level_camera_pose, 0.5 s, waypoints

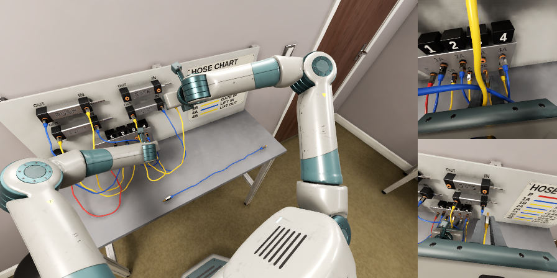R -106 493 607, -36 70 61, 86 0 50, 14. L -286 779 590, -35 72 60, 86 0 50, 14. Base. Camera 868, 5 75 65, 100 -6 0
R474623402464570561586500550014 L428695398465572560586500550014 B500500500

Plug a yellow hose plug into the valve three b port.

R473624402465571562587500550000 L431695393464571561586500551008 B501500500
